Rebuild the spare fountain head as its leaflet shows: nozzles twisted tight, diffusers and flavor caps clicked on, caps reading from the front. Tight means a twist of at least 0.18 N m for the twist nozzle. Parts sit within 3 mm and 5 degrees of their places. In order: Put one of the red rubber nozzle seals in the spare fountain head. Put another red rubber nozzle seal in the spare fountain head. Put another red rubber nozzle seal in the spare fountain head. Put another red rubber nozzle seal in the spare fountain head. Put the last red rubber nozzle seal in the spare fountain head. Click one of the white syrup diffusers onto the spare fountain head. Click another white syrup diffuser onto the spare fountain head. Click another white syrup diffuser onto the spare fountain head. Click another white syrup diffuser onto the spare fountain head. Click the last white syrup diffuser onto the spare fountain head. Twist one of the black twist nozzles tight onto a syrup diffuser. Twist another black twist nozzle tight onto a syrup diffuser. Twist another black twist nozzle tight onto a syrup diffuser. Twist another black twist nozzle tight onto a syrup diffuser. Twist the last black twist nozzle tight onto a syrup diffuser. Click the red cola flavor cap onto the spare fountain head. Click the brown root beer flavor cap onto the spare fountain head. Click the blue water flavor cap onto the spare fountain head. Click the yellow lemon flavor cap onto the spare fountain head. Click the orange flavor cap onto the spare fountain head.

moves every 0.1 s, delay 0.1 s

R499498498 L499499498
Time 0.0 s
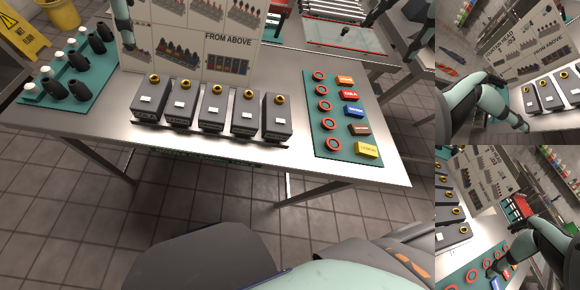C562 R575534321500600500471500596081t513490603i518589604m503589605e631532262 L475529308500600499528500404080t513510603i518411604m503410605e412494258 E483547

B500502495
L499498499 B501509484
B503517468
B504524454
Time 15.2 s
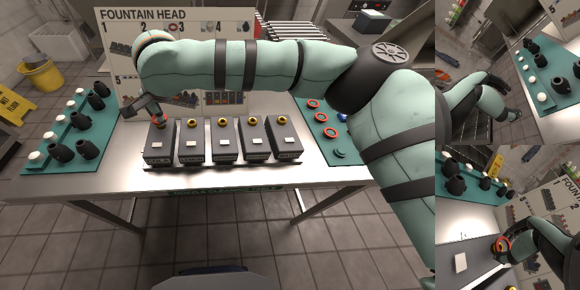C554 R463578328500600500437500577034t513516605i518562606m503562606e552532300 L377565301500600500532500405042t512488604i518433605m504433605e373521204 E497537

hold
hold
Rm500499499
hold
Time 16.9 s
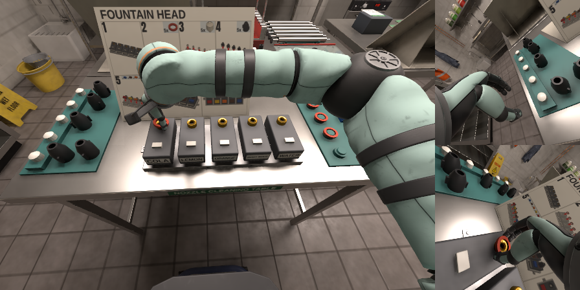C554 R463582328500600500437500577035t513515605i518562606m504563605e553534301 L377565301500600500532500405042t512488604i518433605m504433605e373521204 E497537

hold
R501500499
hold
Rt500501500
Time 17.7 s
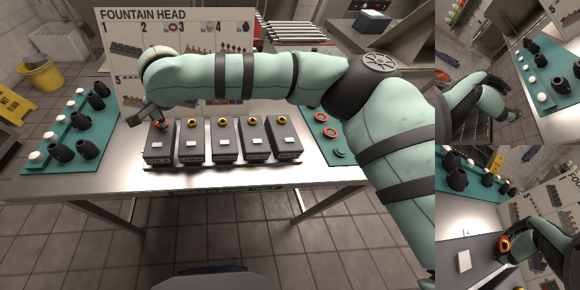C554 R463582328500600500437500577036t513514605i518562606m504563605e553535301 L377565301500600500532500405042t512488604i518433605m504433605e373521205 E497537

Rt500497500i500503500m500503500
Rt500494500i500508500m500506500
Rt500490499i500514499m500510500
hold
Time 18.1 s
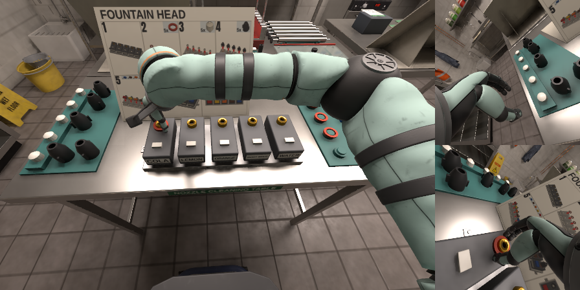C554 R463582328500600500437500577045t513511605i518568606m503568605e553535301 L377565301500600500532500405042t512488604i518433605m504433605e373521204 E497537

Rt500494500i500506500
Ri499500500m500502500
hold
hold
Ri500499500
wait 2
R501498499
R501494499
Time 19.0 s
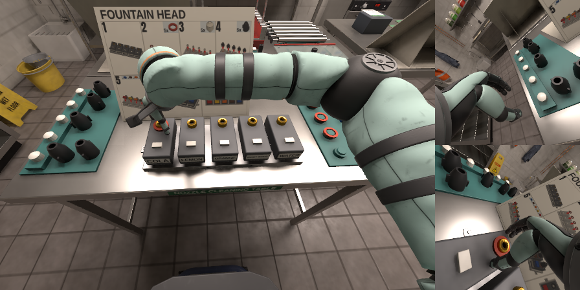C554 R463582328500600500437500577060t513503605i518575605m503575605e553535301 L377565301500600500532500405042t512488604i518433605m504433605e373521204 E497537

R501490499
R501490498
R501492498
R501494499
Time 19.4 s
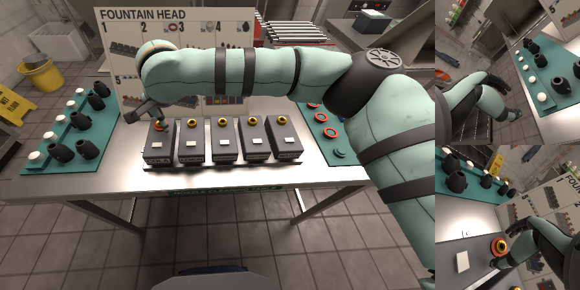C554 R463579328500600500437500577060t513503605i518575605m503575605e553533300 L377565301500600500532500405042t512488604i518433605m504433605e373521204 E497537

hold
hold
hold
Rt500504500i500494500m500494500
Rt500510500i500489500m500489500
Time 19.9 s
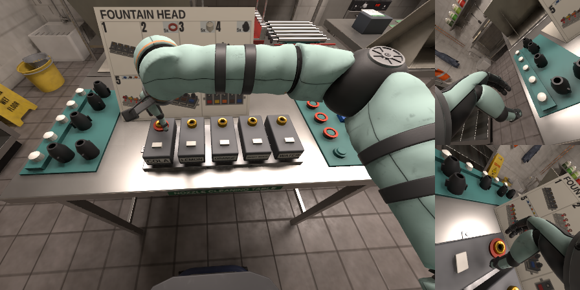C554 R463579328500600500437500577058t513504605i518574605m503574605e553533300 L377565301500600500532500405042t512488604i518433605m504433605e373521204 E497537

Rt500510500i500488500m500488500
Rt500510500i500488500m500488500
Rt500510500i500495500m500495500
Rt500504500
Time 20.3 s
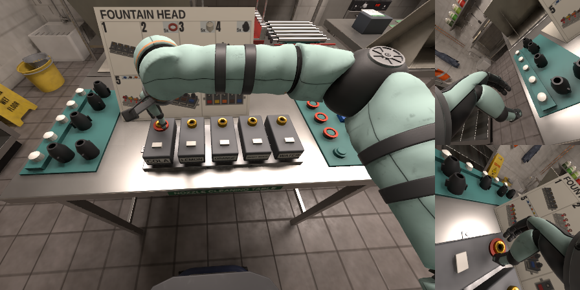C554 R463579328500600500437500577033t513515605i517560605m503561605e553533300 L377565301500600500532500405042t512488604i518433605m504433605e373521204 E497537

Rt500509498i500493499m500496499
Rt500501500i500498500m500498500
Rt500509498i500495499m500497499
Rt502521493i500488496m500493498
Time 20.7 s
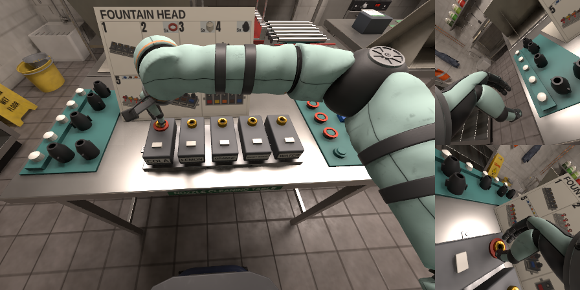C554 R463579328500600500437500577024t513521604i518557605m503558605e553533300 L377565301500600500532500405042t512488604i518433605m504433605e373521204 E497537

Rt500499500i500502500m500500501
Rm500502501
hold
Ri500503501
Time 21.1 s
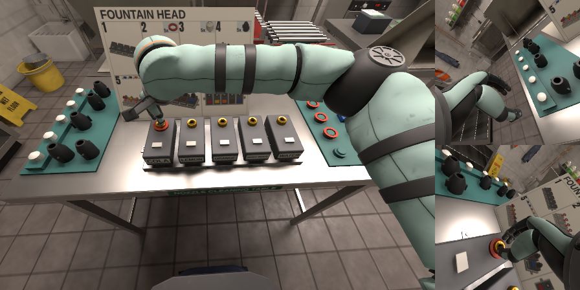C554 R463579328500600500437500577023t513522604i518558605m503558605e553533300 L377565301500600500532500405042t512488604i518433605m504433605e373521204 E497537

R502500499
R502503499
R501505499
R501505499
